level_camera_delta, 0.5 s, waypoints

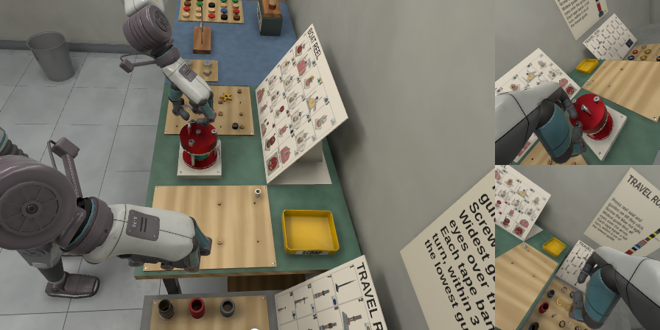R -85 499 193, 1 100 0, 100 -1 6, 10, tips 24 37 133, 26 79 135, 9 55 92. L -98 611 633, 0 100 0, -93 0 36, 10, tips 24 -37 133, 26 -79 136, 9 -54 92. Base. Camera 728, 6 78 62, 100 -8 0

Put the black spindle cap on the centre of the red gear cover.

R500500500500500500499t500500500i500500500m500500500 L495422569500485500499t500500500i500500500m500500500 B500500500
